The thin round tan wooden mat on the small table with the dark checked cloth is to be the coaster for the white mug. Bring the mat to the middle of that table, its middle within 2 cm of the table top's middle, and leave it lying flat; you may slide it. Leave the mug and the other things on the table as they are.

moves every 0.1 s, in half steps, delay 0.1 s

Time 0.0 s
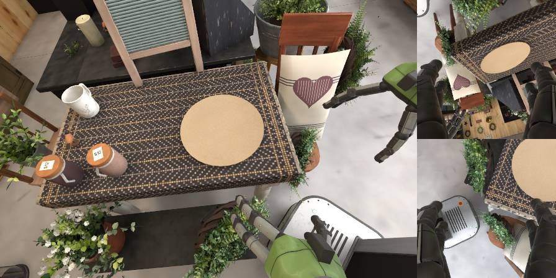C561 R572599306451585481456495590126t518426647i518574647m482574647r482426647e652578269 L521600260492578562406472522126t518574647i518426647m482426647r482574647e591591211

hold
R492504506499502502500
R480512514499508502500e488522515
R463526527499514504500
R445538542498520506500
R436546550497526508500
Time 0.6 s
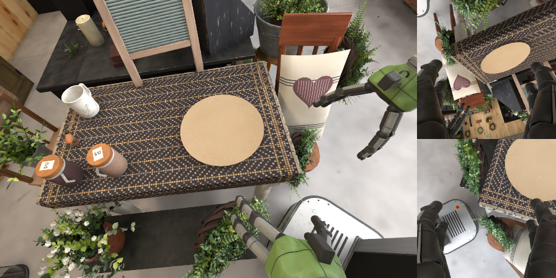C561 R565603310448584484463495593126t518426647i518574647m482574647r482426647e650582272 L521600260492578562406472522126t518574647i518426647m482426647r482574647e590592212

R434550551497526509500
R434552549499526510500
R435554547499528508500
R437558546499528508500
R440562545499528510500
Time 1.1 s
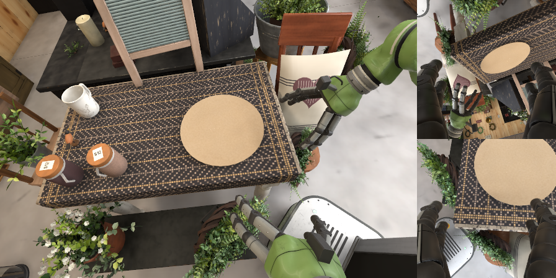C561 R547617324440579495487497599126t518426647i518574647m482574647r482426647e642589280 L521600260492578562406472522126t518574647i518426647m482426647r482574647e590592212

R443566544499526510500
R446570540499526510500
R455570533499526508500
R466566526499524508500
R477552517500518506500
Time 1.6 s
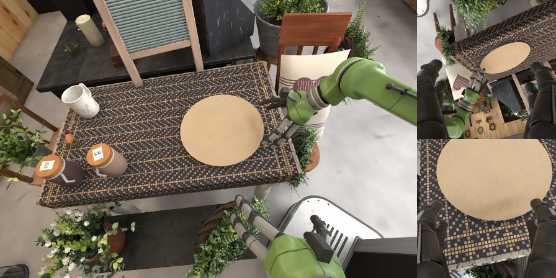C561 R532636335434575508511499599126t518426647i518574647m482574647r482426647e636594286 L521600260492578562406472522126t518574647i518426647m482426647r482574647e590592212

R489536509501512504500
R497520503
hold
hold
hold
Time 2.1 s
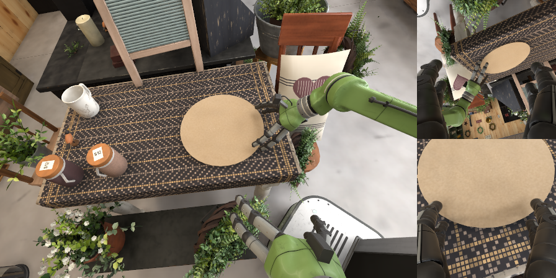C561 R529643337433573513518500598126t518426647i518574647m482574647r482426647e635595287 L521600260492578562406472522126t518574647i518426647m482426647r482574647e590592212

hold
R501502498
R501506498
R502508501
R502508501
R500510500
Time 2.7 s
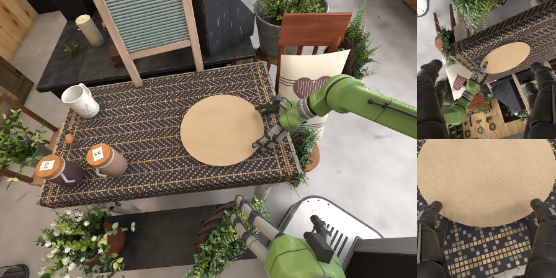C561 R530644337433573513518500598126t518426647i518574647m482574647r482426647e635595287 L521600260492578562406472522126t518574647i518426647m482426647r482574647e590592212

R500510500
R503512499
R501500498
hold
R500500500
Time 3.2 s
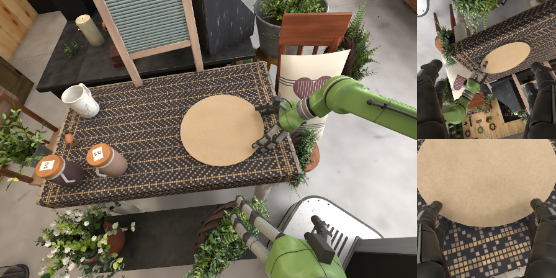C561 R529645337433573513518500598126t518426647i518574647m482574646r482426646e635595287 L521600260492578562406472522126t518574647i518426647m482426647r482574647e590592212

hold
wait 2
R491500501r500501501
R479500505
R458500511499500502500r500502501
R438500514501502504500m500499501
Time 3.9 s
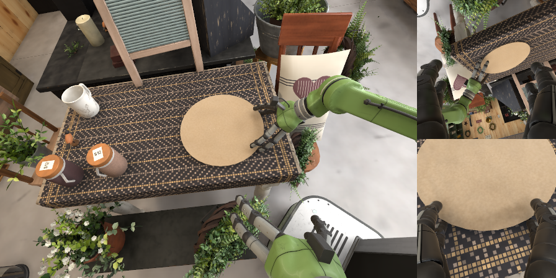C561 R527645338433573513518500598126t518426647i518574647m482574646r482425647e633595288 L521600260492578562406472522126t518574647i518426647m482426647r482574647e590592212

R420500517m500498501
R409500517501500504500
R407500518m500497501
R407500517501500504500r500503501
R408500515502498505500m500496501
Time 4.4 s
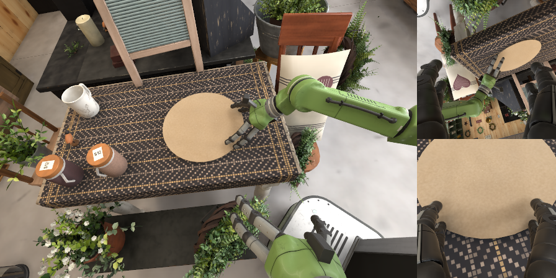C561 R505645342431571513519500598126t518426647i518574647m482576646r482425646e616594298 L521600260492578562406472522126t518574647i518426647m482426647r482574647e590592212

R410500515502498505500
R414500517501500504500m500496501r500504501
R418500516501500504500
R432498512501500504500
R449498508m500496502
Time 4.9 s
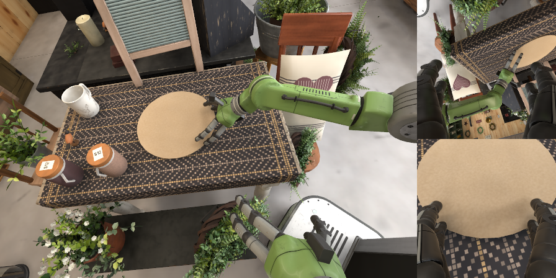C561 R481645347428568513518500598126t518426647i518574647m482574646r482426646e594587307 L521600260492578562406472522126t518574647i518426647m482426647r482574647e590592212

R466500505501500503500
R482500504
R493500502
hold
Rr500502501
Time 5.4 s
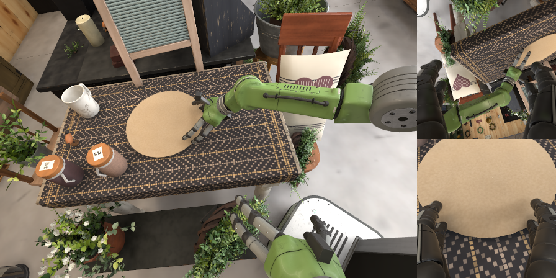C561 R472645348427567514518500598126t518426647i518574647m482574647r482427646e585582310 L521600260492578562406472522126t518574647i518426647m482426647r482574647e590592212

hold
R503498499
R505486498m500498501
R513468498500500500500
R529442495499500497500m500501500r500499500
R546424490498500495500m500502499
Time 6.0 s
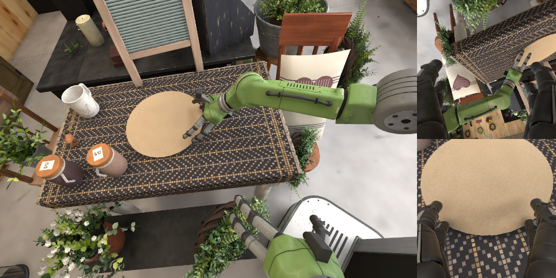C561 R474640348428568513518500598126t518426647i518574647m482572648r482428647e588583309 L520600260492578562406473522126t518574647i518426647m482426647r482574647e590592212

R562422487498500493500r500498499
R568430488500500494500
R556450490499500496500
R539470492499500496500
R520486496
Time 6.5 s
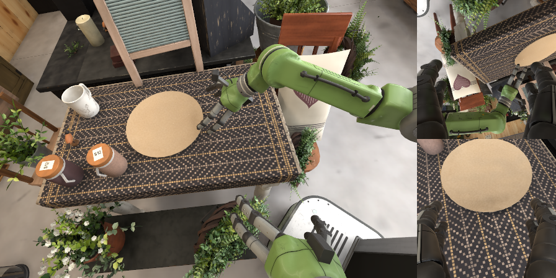C561 R489623345431571513518500598126t518426647i518574647m482574647r482426646e600587304 L521600260492578562406472522126t518574647i518426647m482426647r482574647e590592212

hold
hold
hold
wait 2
R503496499
R503496497
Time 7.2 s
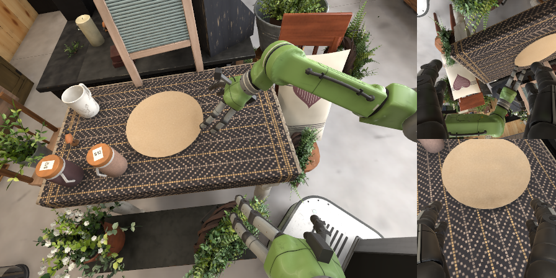C561 R490622345432572513518500598126t518426647i518574647m482574647r482426646e602587304 L521600260492578562406473522126t518574647i518426647m482426647r482574647e590592212

hold
R503498499
hold
hold
hold
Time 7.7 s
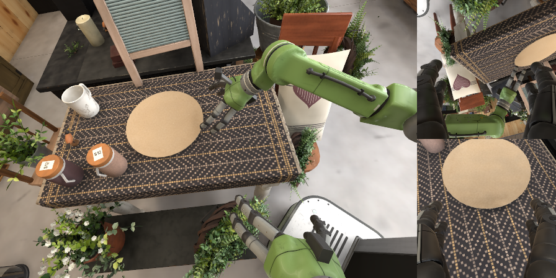C561 R491622345432572513518500598126t518426647i518574647m482574647r482426646e602587304 L521600260492578562406473522126t518574647i518426647m482426647r482574647e590592212

hold
hold
hold
hold
hold
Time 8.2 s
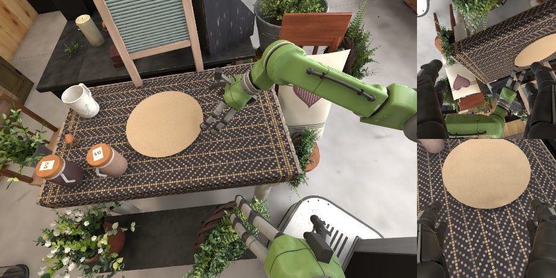C561 R491622345432572513518500598126t518426647i518574647m482574647r482426646e602587304 L521600260492578562406473522126t518574647i518426647m482426647r482574647e590592212

done
